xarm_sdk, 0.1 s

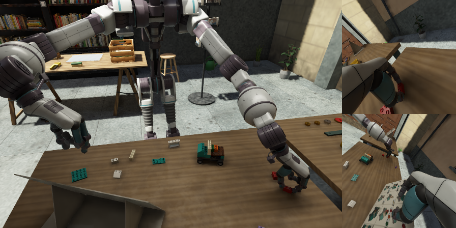R 766 -428 318, 0 0 -100, 52 86 0, 26, tips 22 26 153, 22 90 155, 9 54 92. L 902 355 25, 0 0 -100, -59 -81 0, 11, tips 19 -36 152, 27 -81 155, 9 -54 82. Base. Camera 1313 -267 723, -83 23 -52, 27 96 -1
right.set_servo_cartesian([766.2, -427.6, 318.3, -179.8, 0.1, 149.0])
right.set_gripper_position(185)
right.move_thumb(21.8, 25.7, 153.2)
right.move_index(22.2, 89.9, 154.7)
right.move_middle(8.9, 54.3, 92.4)
left.set_servo_cartesian([901.8, 354.5, 25.4, 180.0, -0.2, -35.9])
left.set_gripper_position(76)
left.move_thumb(19.0, -36.4, 152.1)
left.move_index(27.1, -80.8, 154.7)
left.move_middle(8.5, -54.1, 82.5)
base.move(0.0, 0.0, 0.0)

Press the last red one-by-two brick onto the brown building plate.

right.set_servo_cartesian([766.2, -427.6, 318.2, -179.8, 0.1, 149.0])
right.set_gripper_position(182)
right.move_thumb(21.8, 25.8, 153.2)
right.move_index(22.2, 89.6, 154.7)
right.move_middle(8.9, 53.9, 91.8)
left.set_servo_cartesian([901.7, 353.6, 30.4, 180.0, -0.2, -36.4])
left.set_gripper_position(0)
left.move_thumb(26.0, -62.4, 144.1)
left.move_index(28.1, -54.8, 144.7)
left.move_middle(8.6, -55.1, 79.5)
